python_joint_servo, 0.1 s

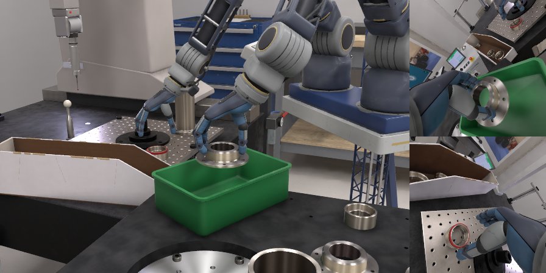R joints -26 48 -33 115 143 18 -119, 733 -142 107, 0 0 -100, 98 -21 0, 74, tips 13 -4 105, 18 83 105, 3 83 105, -10 83 102. L joints 19 36 -6 106 69 37 -115, 708 253 188, 0 0 -100, -82 57 0, 59, tips 12 -4 105, 18 -75 105, 3 -76 105, -11 -70 102. Torso joints 515. Camera 1031 1001 481, -34 -89 -32, -93 36 -1
right.servo_j([-0.455, 0.831, -0.572, 2.014, 2.504, 0.307, -2.075])
right.gripper.move(0.074)
right.move_thumb(0.013, -0.004, 0.105)
right.move_index(0.018, 0.083, 0.105)
right.move_middle(0.003, 0.083, 0.105)
right.move_ring(-0.010, 0.083, 0.102)
left.servo_j([0.337, 0.626, -0.105, 1.858, 1.201, 0.654, -2.015])
left.gripper.move(0.059)
left.move_thumb(0.012, -0.004, 0.105)
left.move_index(0.018, -0.075, 0.105)
left.move_middle(0.003, -0.076, 0.105)
left.move_ring(-0.011, -0.070, 0.102)
torso.move(0.515)

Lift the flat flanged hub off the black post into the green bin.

right.servo_j([-0.478, 0.868, -0.599, 2.005, 2.499, 0.334, -2.040])
right.gripper.move(0.073)
right.move_middle(0.003, 0.082, 0.105)
right.move_ring(-0.011, 0.083, 0.102)
left.servo_j([0.346, 0.645, -0.094, 1.861, 1.225, 0.641, -2.045])
left.gripper.move(0.044)
left.move_thumb(0.015, -0.044, 0.096)
left.move_index(0.017, -0.052, 0.102)
left.move_middle(0.004, -0.062, 0.103)
left.move_ring(-0.010, -0.066, 0.102)
